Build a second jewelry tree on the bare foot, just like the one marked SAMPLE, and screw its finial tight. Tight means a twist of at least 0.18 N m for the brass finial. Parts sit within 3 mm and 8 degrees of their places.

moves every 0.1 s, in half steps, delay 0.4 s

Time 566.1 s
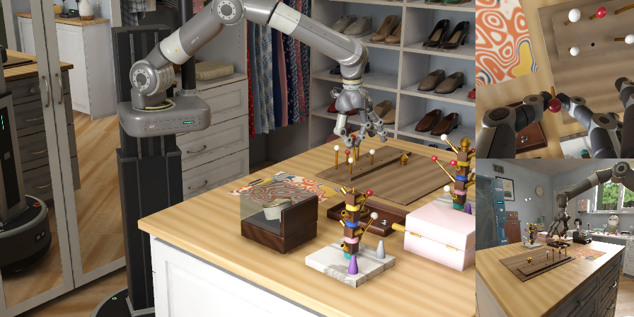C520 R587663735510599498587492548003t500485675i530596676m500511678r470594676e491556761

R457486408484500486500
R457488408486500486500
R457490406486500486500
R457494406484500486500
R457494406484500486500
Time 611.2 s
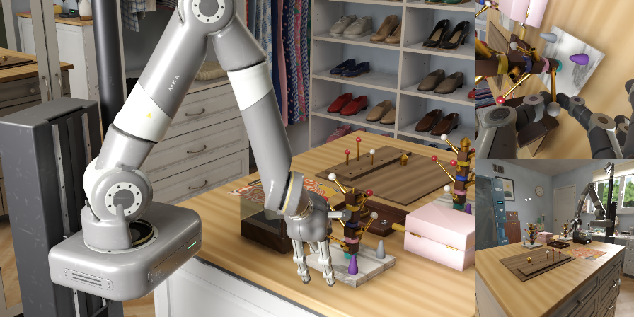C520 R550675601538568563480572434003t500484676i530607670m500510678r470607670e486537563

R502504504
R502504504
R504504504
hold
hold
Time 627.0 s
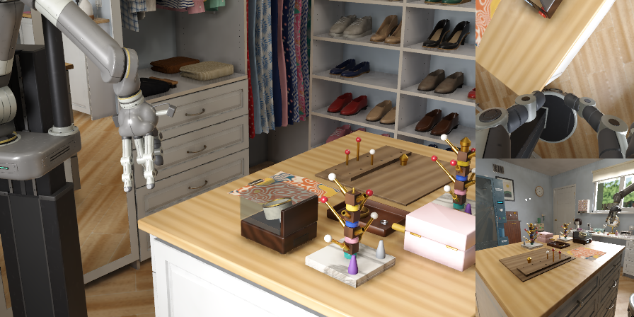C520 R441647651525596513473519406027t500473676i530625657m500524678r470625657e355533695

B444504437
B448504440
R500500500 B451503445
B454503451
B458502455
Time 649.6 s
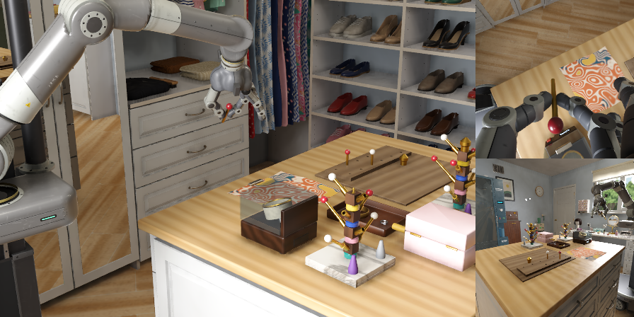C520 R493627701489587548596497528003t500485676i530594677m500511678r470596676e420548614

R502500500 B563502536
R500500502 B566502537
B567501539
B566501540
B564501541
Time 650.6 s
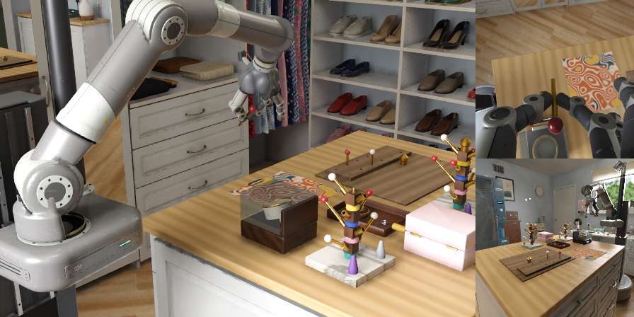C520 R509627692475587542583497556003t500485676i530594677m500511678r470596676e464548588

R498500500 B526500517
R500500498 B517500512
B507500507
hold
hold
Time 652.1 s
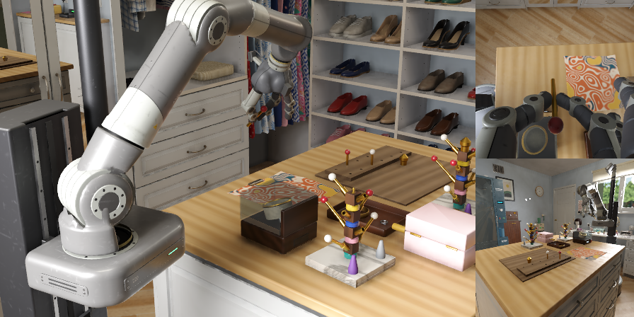C520 R513625688471587539577497564003t500485676i530594677m500511678r470596676e480546580

R537510398502500504500
R541514400
R545518402500498502500
R549520404502498502500
R553524408
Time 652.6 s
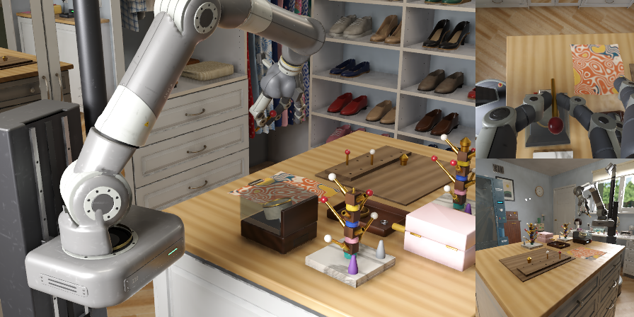C520 R520624663470586542577496563003t500485676i530594677m500511678r470596676e476538565

R559526410502500502500
R561528414502500504500
R563530418
R566534422500500502500
R568536424502500502500
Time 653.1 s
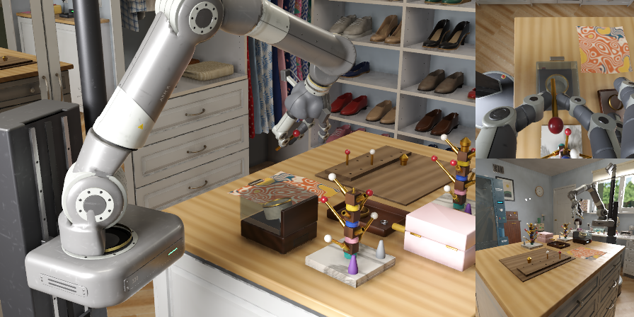C520 R534630638468584544577496564003t500485676i530594677m500511678r470596676e480538555

R572536428502500502500
R576538432502500502500
R578542438
R578546444502500502500
R580548451e560568492
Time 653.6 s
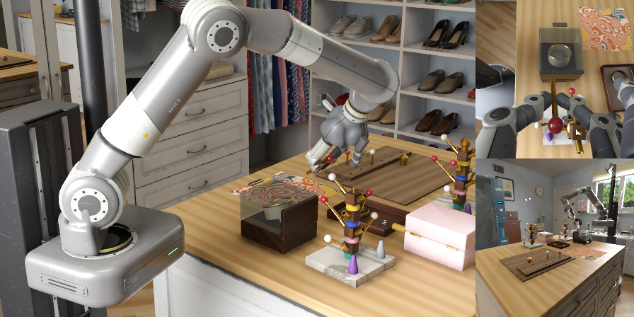C520 R555640614466582546577496564003t500485676i530594677m500511678r470596676e492546547

R580554457502500500500e560576496
R572558470502500500500e556580498
R560558484
R536552502502500500500
R512546516
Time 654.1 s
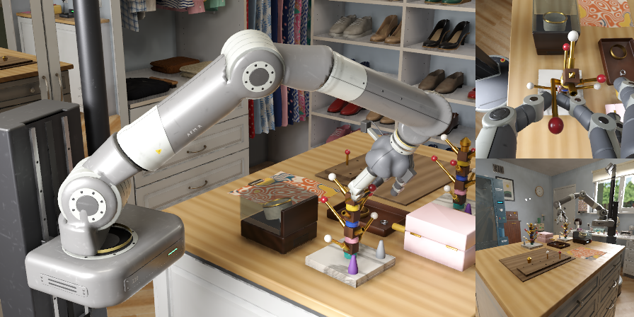C520 R577654601464581547577497564003t500485676i530594677m500511678r470596676e510565544

R496532520
R488518516
R492508510
hold
R500500500
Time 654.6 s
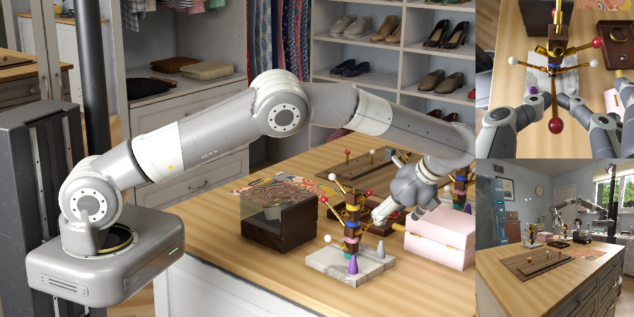C520 R583666602463580548577497564003t500485676i530594677m500511678r470596676e518579545

hold
hold
R500500500500504498500
R500500500498504496500
R500500498498502498500
R500498500
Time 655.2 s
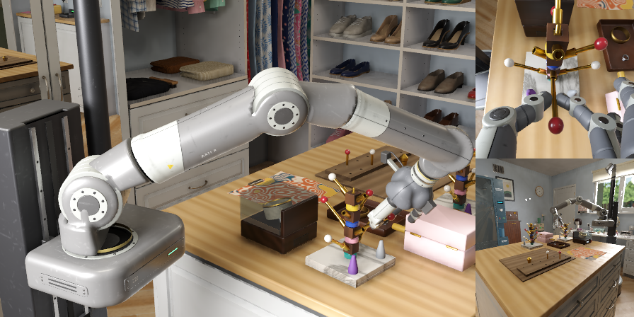C520 R583667603464580548577496564003t500485676i530594677m500511678r470596676e518578545

hold
hold
R498500500500500498500
R498502502498500496500
R498504502
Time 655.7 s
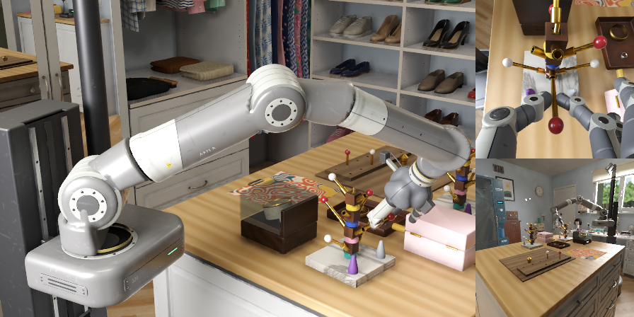C520 R583667603466581548578496562003t500485676i530594677m500511678r470596676e517577545

R496504504
R496504504
R496504504
R496504504
R496502504
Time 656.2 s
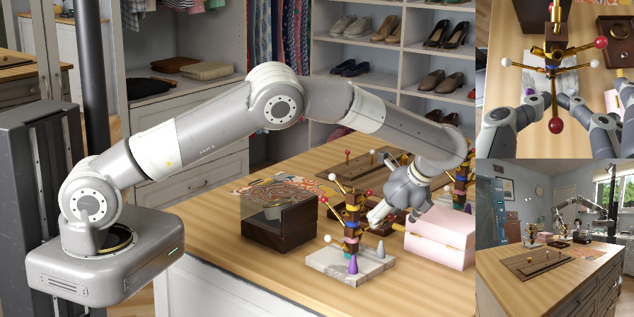C520 R582668604468582547578495562003t500485676i530594677m500511678r470596676e516576546

R496502502
R498500500
hold
hold
hold
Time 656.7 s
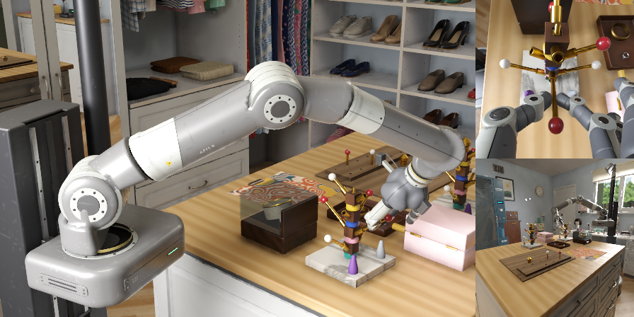C520 R582669605468582547578495562003t500485676i530594677m500511678r470596676e516575546

R496504504
R494508508498500498500
R492510510
R490510510
R492508506
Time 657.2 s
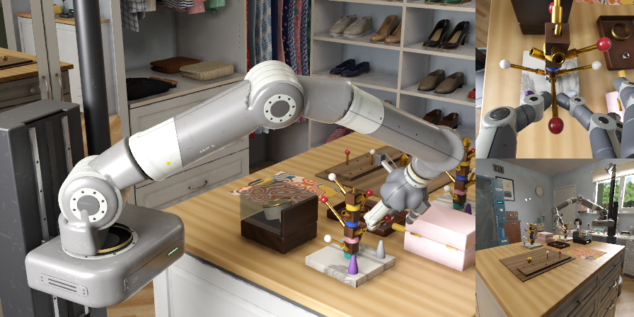C520 R581669605468582547578495562003t500485676i530594677m500511678r470596676e516575546

R496504504
R498502502
hold
hold
Rt500504499m500493498r500499500
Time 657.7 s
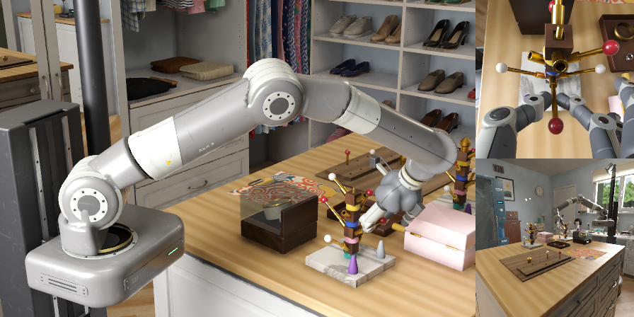C520 R579672607468583546578495563002t500485676i530594677m500511678r470596676e515574547

Rt500499500m500499500r500501500
Rt500498500m500502500r500501500
Rt500497500m500503500r500501500
Rt500496500m500504500r500499500
Rt500492500i500509496m500509500r500507496
Rt500491500i500517491m500511499r500515491
Rt500493500i500523486r500521487
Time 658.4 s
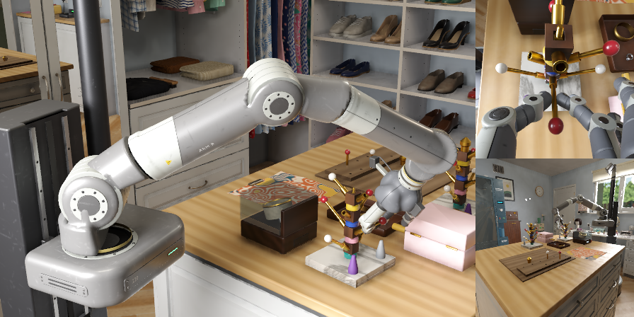C520 R579672607468583546578495563006t500483676i530594677m500513679r470597676e515574547

Ri500519487
Ri500512491m500502500r500514489
Ri500508493r500509493
Ri500505495r500507494
hold
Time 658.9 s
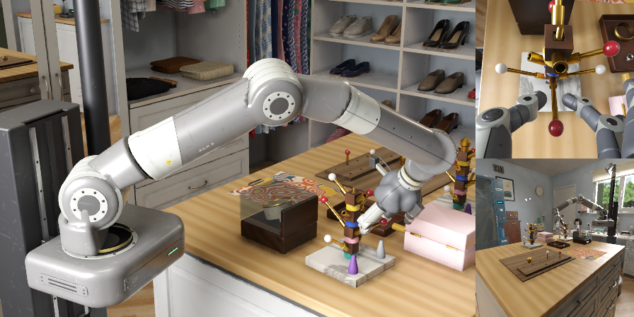C520 R579672607468583546578495563026t500474676i530613667m500523678r470612667e515574547

hold
R506492492i500502499r500503498
R512484486500498498500r500504496
R510478484498492492500r500503497
R506474488494488484500r500501499
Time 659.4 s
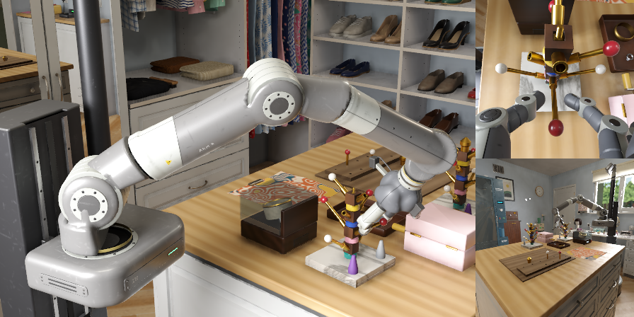C520 R579672607468583546578495563028t500473676i530624657m500524678r470622660e515574547

R502472490492484478500
R498468490490480474500
R496468488490478472500
R496468490490480472500
R496470492490480474500
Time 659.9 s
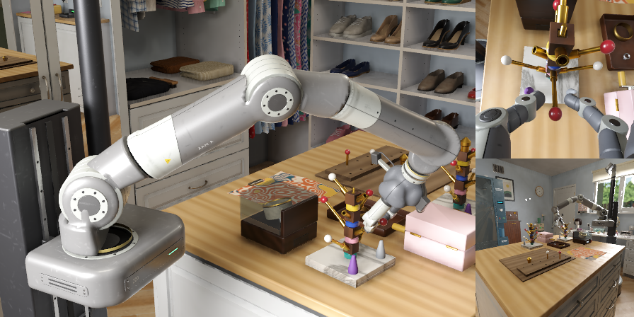C520 R582667604473586542573490568028t500473676i530625657m500524678r470625657e512569547

R496470492490478474500
R496470492490478474500
R496470490490480474500
R494470490490480472500
R494470492490480474500
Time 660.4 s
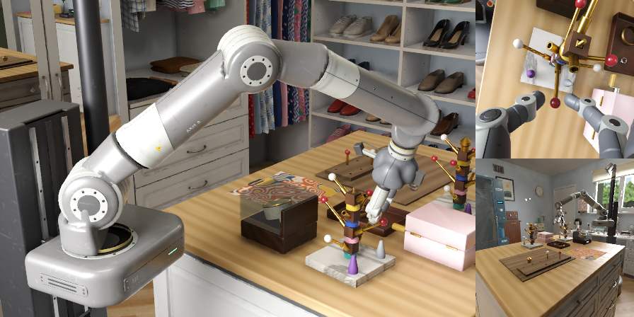C520 R581658601491595530551479583028t500473676i530625657m500524678r470625657e502555547

R496470492492482476500
R498474492492486480500
R498482492494490486500
R500490496498494492500
R500496498
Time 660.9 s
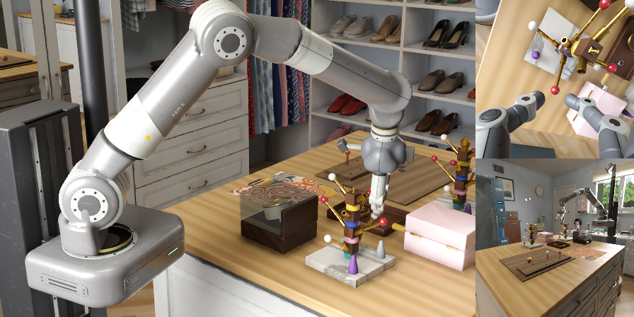C520 R580650599509597522530476592028t500473676i530625657m500524678r470625657e489544547

R500498498
hold
hold
R500500502 B500500499
B495500496
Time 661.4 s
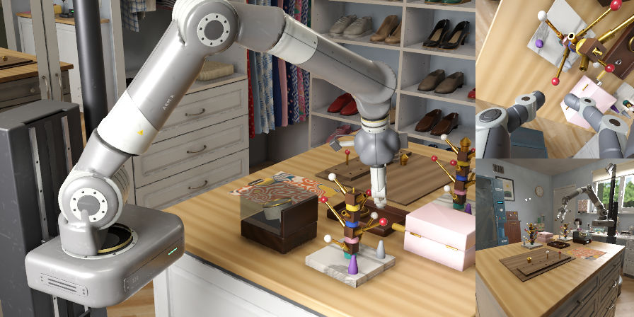C520 R580647597516597520522477595028t500473676i530625657m500524678r470625657e486541547

R500500500 B486500491
B476500484
B466501477
R498498498 B457501471
B450501468
B444502464
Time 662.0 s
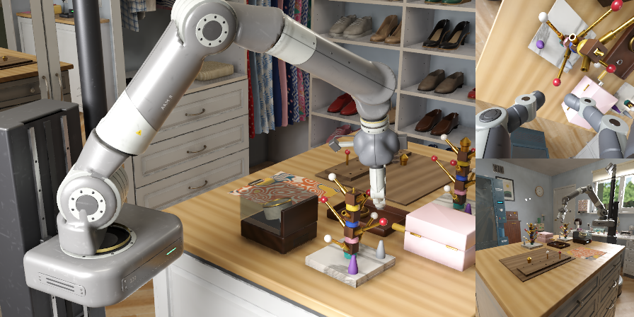C520 R578647596516597520524477594028t500473676i530625657m500524678r470625657e481541548

B439502460
R500500498 B435503459
B433503457
B433503457
B434503458
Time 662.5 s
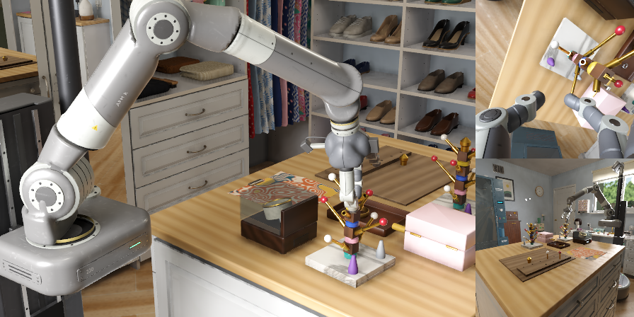C520 R560647590519597517535477591028t500473676i530625657m500524678r470625657e456541555

R500500500498500500500 B437503460
B441502463
B446502467
B453502470
B462501475
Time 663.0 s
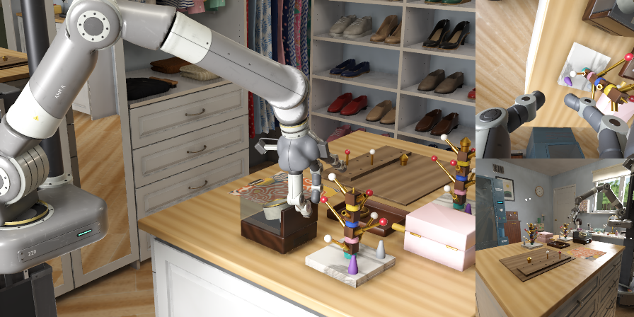C520 R534647586522597514550477584028t500473676i530625657m500524678r470625657e426541569

R502502498 B470501482
R502502502 B480501488
B490500494
B496500497
B495500492
